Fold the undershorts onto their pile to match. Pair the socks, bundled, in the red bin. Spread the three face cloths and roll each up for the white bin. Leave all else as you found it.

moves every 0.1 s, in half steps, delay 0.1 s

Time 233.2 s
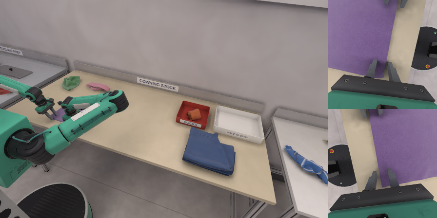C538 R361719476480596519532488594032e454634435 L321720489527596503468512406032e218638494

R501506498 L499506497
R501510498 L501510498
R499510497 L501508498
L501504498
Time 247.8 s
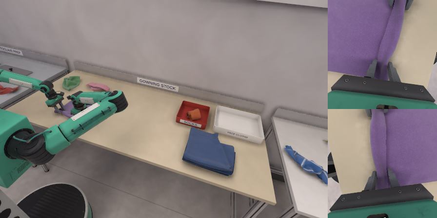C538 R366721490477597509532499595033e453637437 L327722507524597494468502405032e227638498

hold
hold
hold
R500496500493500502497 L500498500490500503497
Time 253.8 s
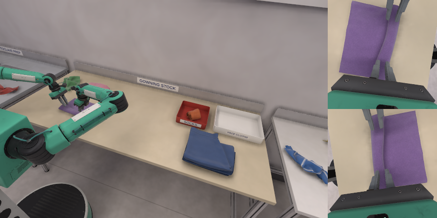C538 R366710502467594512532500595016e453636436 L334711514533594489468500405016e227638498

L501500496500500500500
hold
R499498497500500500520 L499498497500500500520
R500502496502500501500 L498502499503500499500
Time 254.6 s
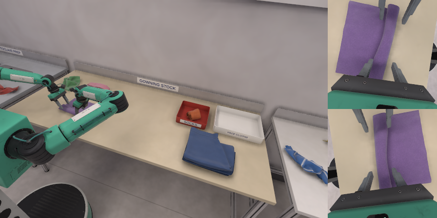C538 R365711500467594513532498595056e453636436 L334712513534593490468502405056e227638498

R499524497503500499500 L501524498503500499500
R501528498503500499500 L499528497503500499500
R501526498503500499500 L501526498503500499500
R501518498 L501520498503500499500
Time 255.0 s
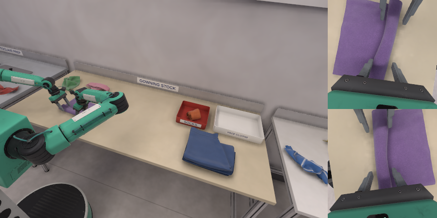C538 R365717500468593515532496595056e453638436 L334717513535593492468504405056e227640498

R499512497 L501512498
R499510497 L498508499
R501508498500500500494 L498508499500500500494
R502504501 L500504500
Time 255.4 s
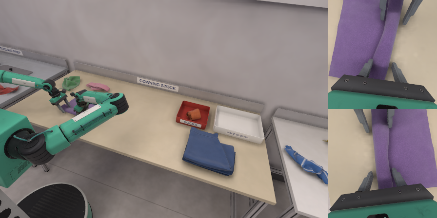C538 R365720500468593516532495595056e453640437 L334721513535593493468505406056e227642498

R500500504497500501493 L502502501497500501489
R500498504 L501500503495500502500
R502498505497500501494 L501500503495500502495
R502498505497500501500 L503500503
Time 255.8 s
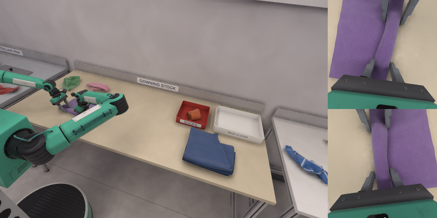C538 R366721501468593514532497595046e453641438 L334721514535593492468504405045e228643499

R502498505497500501495 L503500503497500501494
R502498505497500501500 L500502504497500501500
R503498503497500501500 L501502503497500501500
L499500502497500501500
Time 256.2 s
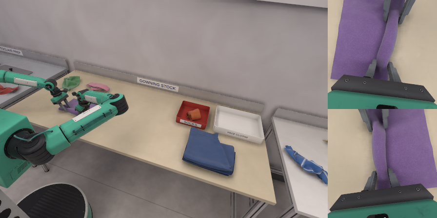C538 R366721502467593512532499595035e453642438 L334721515534593490468502405034e229643499

hold
hold
L501502498
R500498500498500499497 L501502498497500501497
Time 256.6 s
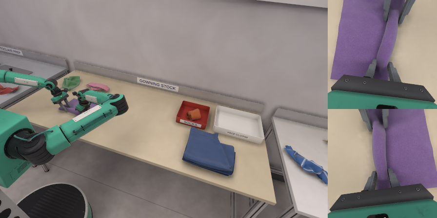C538 R366721502466593512532500595035e453642438 L334721516534593489468500405034e229643499

R499496502490500503500 L500500500490500503500
R501496503483500506497 L501498503483500506497
R501494503480500508500 L501496503480500508500
R500492504478500507497 L501494503478500507497
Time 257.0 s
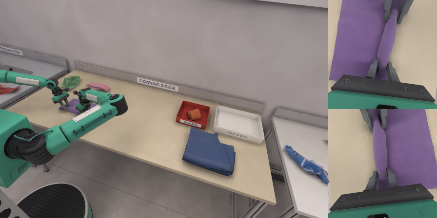C538 R366720503464593506532507594029e452644439 L335721516532593483468494406028e231644500

R501494503478500507500 L501494503478500507500
R500492504481500506504 L500494504480500508504
R504492508493500502500e490500509 L504492508492500504500
R505492510507500498506 L505492510505500498504
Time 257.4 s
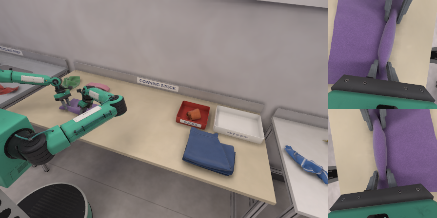C538 R367719504460591491532523592027e450647441 L335720517527591469469478408029e236647502

R504492512512500496500 L505492510512500496500
R504492512514500497503 L504490512515500495503e503486499
R505492515514500497500 L504492512515500495500e503486499
R506492513513500494504 L504492512512500496504e498496499
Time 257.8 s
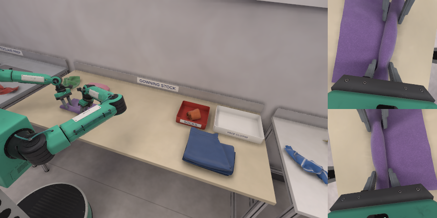C538 R368718507461592497532516593036e450645441 L336719520529592474468484407036e235645501

R504492512513500494500 L503492514512500496500e500494500
R503492514512500496500 L504492512512500496500e500496500
R505494515510500497500 L504494512510500497500
R506496513507500498505 L507496511505500498505
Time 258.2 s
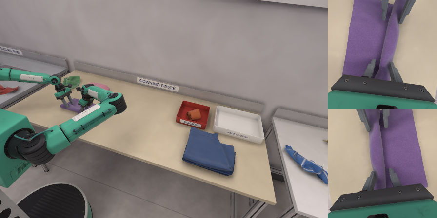C538 R369717510465593506532506595040e450643441 L337717523531593483468494406040e234643501

R504498512 L504496512504500500500
R506496513503500499500 L504496512504500500500
R506494513503500499500 L504496512
R504494512504500500505 L505496510503500499505
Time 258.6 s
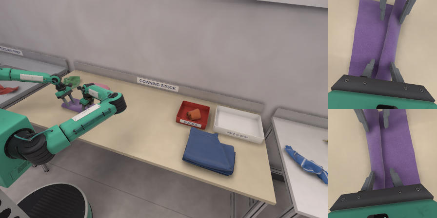C538 R370716514466594509532503595045e450642441 L338717526532594486467497405045e235643501

R503496514504500500500 L504496512503500497500
R503496514 L504496512505500498500
R504498512503500499500 L504496512
R506498513 L506496513
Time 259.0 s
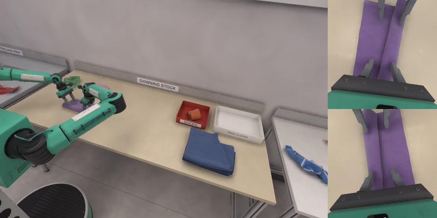C538 R371716517466593511532501595050e449643442 L339717529534593488467500405050e236643501

R506498513 L506498513
R506498513 L506498513
R504498512 L504498512
R506498513 L504498512
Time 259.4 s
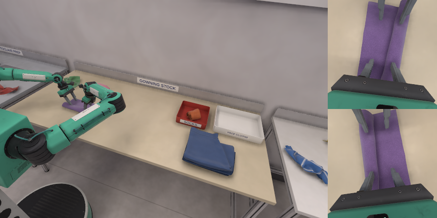C538 R372716520466593511532500595050e448643443 L340716532534594489467500406050e238644502

R506500513 L504498512
R505502515 L506500513
R505502515 L506502513
R503502514 L506502513
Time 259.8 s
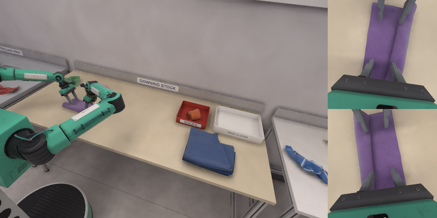C538 R374716523466594511532500595050e447644444 L341716535534594489467501405050e240644503

R505500515 L504502512
R505500515 L504500512
L502500507
L501498503
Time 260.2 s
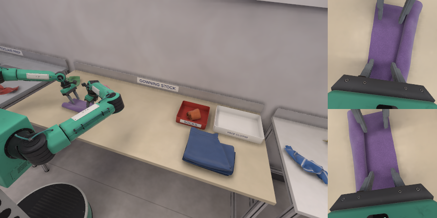C538 R375717527466593511532500595050e445646445 L342717538534594489467500405050e242646503

hold
hold
hold
hold
R501480498500500500497 L499480497500500500497
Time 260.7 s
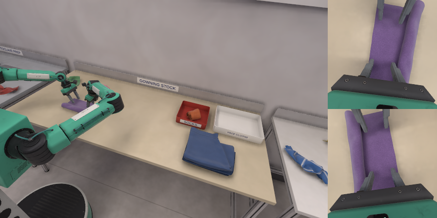C538 R375717527466593512532500595050e445646445 L342717539534594489467501405050e242646503

R499464497e496480500 L500464496500500500495
R498462495 L498462493e503482499
R496472492500500500496 L496472492e503484499
R498482489 L497482490
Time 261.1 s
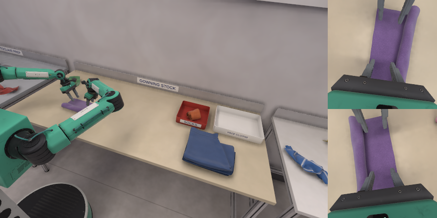C538 R375711527466593512532500595047e445642445 L342712539534594489467501405045e242643503

R495490483 L495492483500500500496
R492494476 L492494476
R490494469500500500497 L488494468
R487496459 L486496458
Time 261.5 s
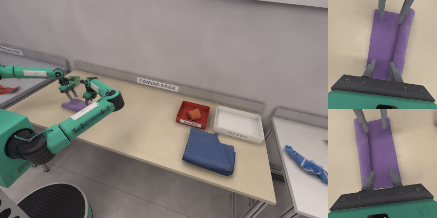C538 R374709524466593512532500595043e447640443 L341710536534594489467501405041e239641502

R486496457 L486496457
R491498471 L491498473
hold
L499500497
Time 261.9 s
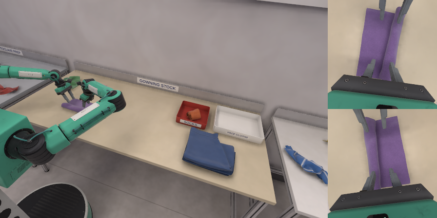C538 R371708517466593512532500595040e449639441 L339709528534593489467501405041e235640501

hold
R498498495500500500508 L500498496500500500506
R494502481 L495500483
R490506469500500500516 L490506469500500500508
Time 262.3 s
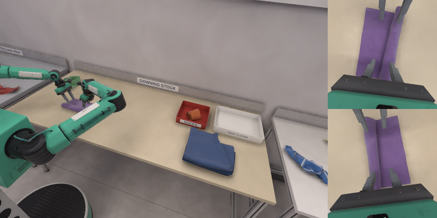C538 R371709517466593511532500595040e449639441 L339709528534593489467500405048e235640501

R489506462 L487508461
R488508464 L488508464
R493516478 L493516478
R496524492 L498524493
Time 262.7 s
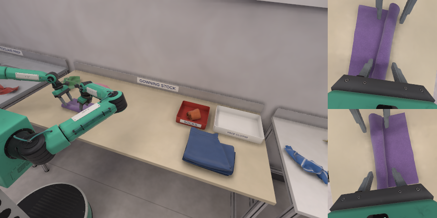C538 R369710510466594511532500595056e451638439 L336711521534593489468501405056e231640499

R500528500 L500530500e509512505
R500530500 L502528501e513506505
R500528500 L500526500e513510505
R502526501500500500490 L500524500500500500490e507520505
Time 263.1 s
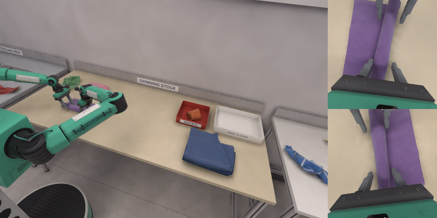C538 R368716509466593511532500595056e451641439 L336717521534593489467500405056e231641500

R502512505 L500514504e507516505
R504502508500500500489 L503504510500498500494e511506504
R503494510 L505494510
R504490508500500500497 L504490508500500500497
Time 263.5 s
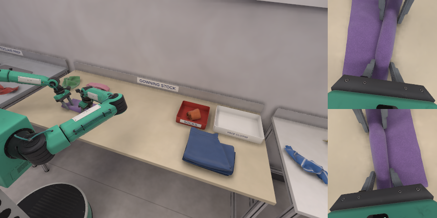C538 R369720511466593511532500595044e451643440 L337721522534593489468500405044e233643501

R504488508 L504488508
R504490508501500498497 L504488508500500500497
R504490508 L504490508
R504490508502500501500 L504490508
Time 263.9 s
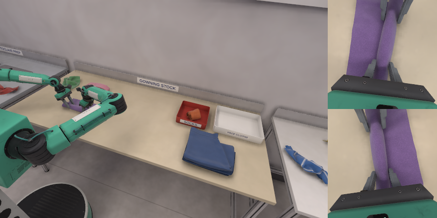C538 R370718513467594511532500595038e450643441 L337719524534593488468500405038e234643501

R503492510 L504492508
R503494510 L504492508
R503494510e490498509 L503494510
R505494510500500500503 L503494510502500501503
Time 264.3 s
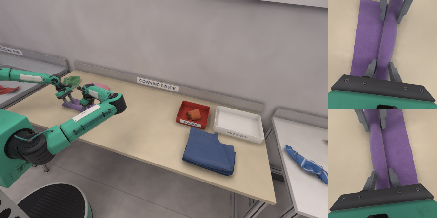C538 R371717515466593512532500595038e450643441 L338717526534593488468500405038e235643501

R504494512 L503494510
R505494510 L505494510
R503494510 L505494510
R505494510 L504496508
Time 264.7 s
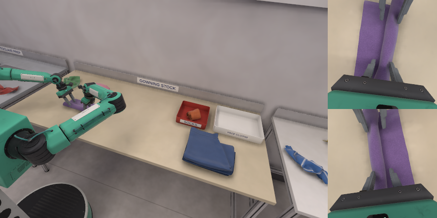C538 R371716518466593511532500595041e449642442 L339716529533594489468500405041e236643501

R502496507 L500496504
hold
hold
hold
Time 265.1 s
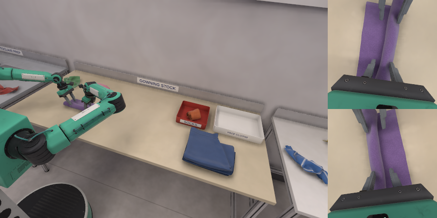C538 R372716519466593511532500595041e448643443 L339716531533594489468500405041e237643502

R503498503 L503498503
R505496508 L505498508
R504496512 L505498510
R504498512 L504496512
R503498510 L504496512
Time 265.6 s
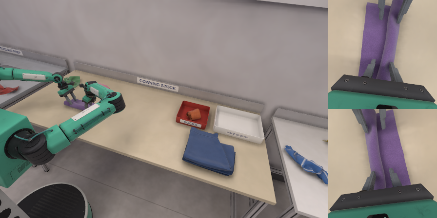C538 R373715522466593512532500595041e447643443 L340716533533594489468500405041e239643502

R505496510 L504496512
R504496512 L504496512
R502498511 L505496510
R502498505
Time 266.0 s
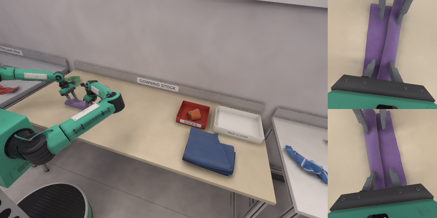C538 R374715524466593511532500595041e446644444 L341716536533594489468500405041e240644503

hold
hold
hold
R502498505 L502498505
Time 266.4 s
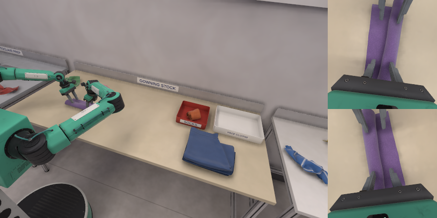C538 R374715525466593511532500595041e446644444 L341716536533594489468500405041e240644503

R504500512 L504498512
R503500514 L506500513
R504500512 L504500512
R504498512 L504498512
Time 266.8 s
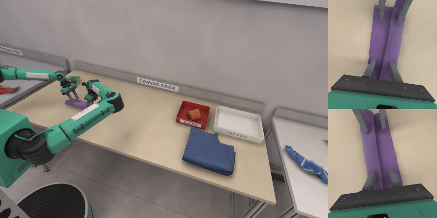C538 R375715527466593511532500595041e445645445 L342716538533594489468500405041e242644503

R504498512 L504498512
hold
R502498501
hold
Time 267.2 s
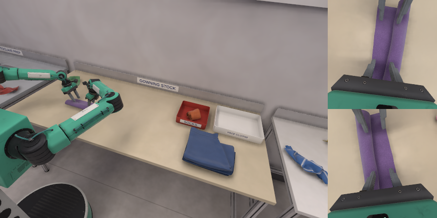C538 R375715530466593511532500595041e444645446 L343716541533594489468500405041e244645503

hold
R499480497500500500503 L500480500500500500503
R498466495500500500510 L500466496500500500510
R493472478 L493472478
R487490459500500500507 L486490458500500500507
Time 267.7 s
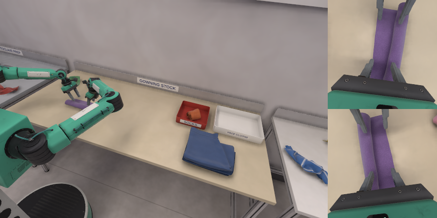C538 R375712530466593512532500595051e444644446 L343712541533594489468500405051e243643503

R484498451e514486486 L484498451e475490493
R485500454 L485500454e477492494
R491510471 L491510471e490504498
R498522489 L495522490e501514503
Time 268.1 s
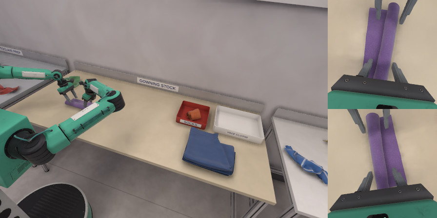C538 R372711521466593512532500595058e448640442 L340711532534594489468501405058e237641502

R500530500 L500530500e508514503
R500530500 L502530501e509514503
R500528500 L501526498e509520505
R500522500500500500490 L500524500500500500490e507520505
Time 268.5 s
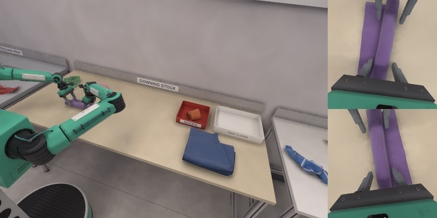C538 R372717520466593511532500595058e448643443 L340717531533594489468500405058e238643502

R502514505 L502514507e511514504
R505504510500500500487 L504504512500500500496e514506503
R504492512 L506490513e512500502
R504488512501500498484 L505486510500500500496
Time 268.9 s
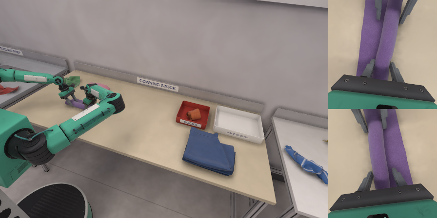C538 R373720522466593511532500595058e447645444 L340721533533594489468500405045e239645502

R504484512 L505486510
R504486512 L504488512
R505490515 L505490515
R505494515 L505492515
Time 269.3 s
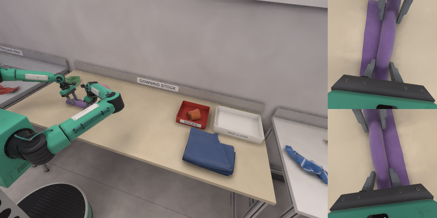C538 R374718525467594511532500595042e446644445 L341718536533594488468500405041e241645503

R505496515 L506496513
R506496513 L506496513
R506494513 L506494513
R505494515 L505494515
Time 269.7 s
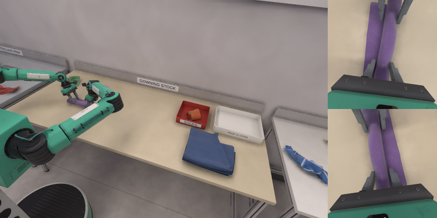C538 R375717528467594511532500595042e444645446 L343718539533594488468500405041e243645503

R505496515 L505496515
R505498515 L505498517
R505498515 L505498515
R505498517 L505498515
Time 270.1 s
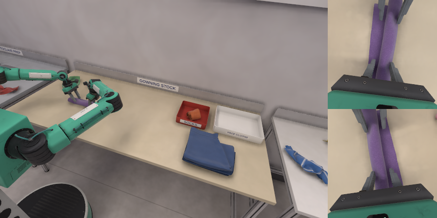C538 R376716531467594511532500595042e443646447 L344717543533594488468500405041e245646504

R505498517 L507498515
R507498515 L506498517
R508500514 L505498515
R504500512 L504500512
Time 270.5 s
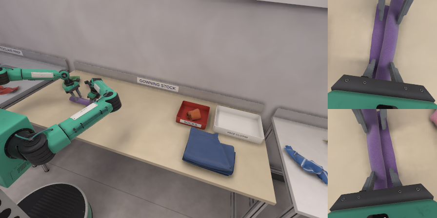C538 R377716535467594511532500595042e441647449 L345717547533594488468500405041e249647504

R504500512 L504500512
R503500514 L504500512
R505500515 L506498513
R504498512 L505498510
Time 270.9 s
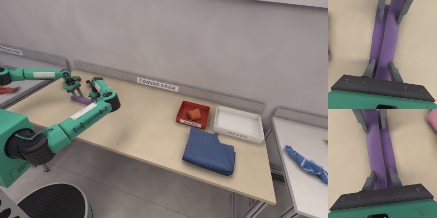C538 R378717539467594511532500595042e439648450 L346717550533594489468500405041e251648505

L502498507
R500498500
L501498498
hold
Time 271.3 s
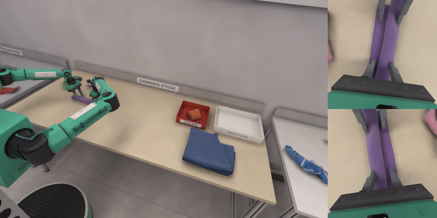C538 R379717541467594511532500595042e438648451 L347717552533594489468500405041e253648505

R501496498 L501496498
R499484497 L499484497
R500470496500500500503 L499470497500500500503
R500464496 L499464497
R500466496 L500466496
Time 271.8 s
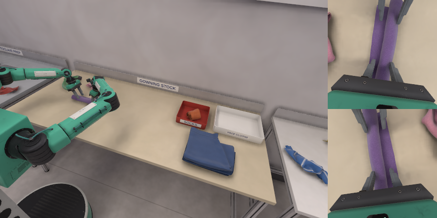C538 R379714540467594511532500595044e438647451 L347715552533594489468500405043e252647505

R499478497 L500480496
L499490497
hold
hold
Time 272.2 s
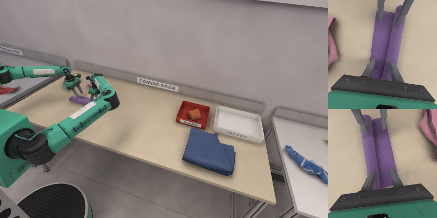C538 R379710540467594511532500595045e438645451 L347710551533594489468500405044e252645505

hold
hold
hold
hold
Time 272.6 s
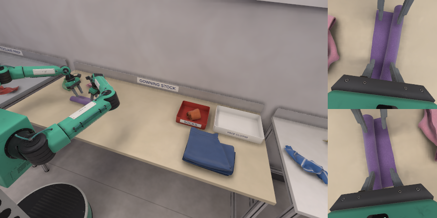C538 R379710540467594511532500595045e438645451 L347710551533594489468500405044e252645505

hold
hold
hold
R498488489514500497503 L498490489515500495503
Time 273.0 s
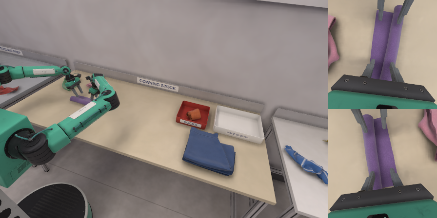C538 R379710540467594511532500595045e438645451 L347710551533594489468500405044e252645505

R495480479527500491505 L494480481527500491506e454476492
R493478474532500488500 L490476475532500488500e447472489
R492484476531500490500 L490484475532500488500e451478488
R493496478529500491500 L491498478529500490500e459486489
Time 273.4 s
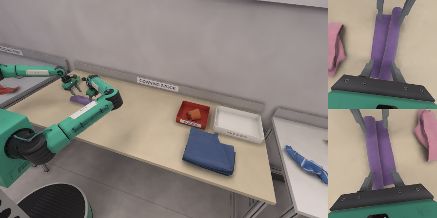C538 R378706537473592528531481593050e444640446 L345707548539592506468520407050e243640503

R491504478526500493504 L493504478526500493504e467490490
R492508476524500492500 L493508478524500492500e474490490
R492510476524500492500e507482488 L493510478524500492500e475496493
R494514481524500492500 L494514483524500492500e479502494
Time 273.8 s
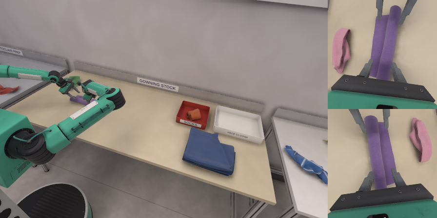C538 R376708532478586546530461587054e448635441 L344708543545586523470539413054e235637500

R496514488524500492500 L496514488522500491500e484506496
R498516495517500495500 L500516494515500493500e492510499
R500516500510500497503 L501516498510500497500e499512502
R501518503505500498500 L501516503507500498500e505512504
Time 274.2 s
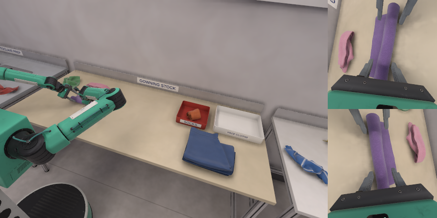C538 R376711530482580558527447581055e450634439 L343712541550580535472552419054e231637499

R501518503505500498500 L501518503505500498500
R504516508 L502518507505500498500
R505516510504500500500 L503518510
R502512507 L504510508503500499500
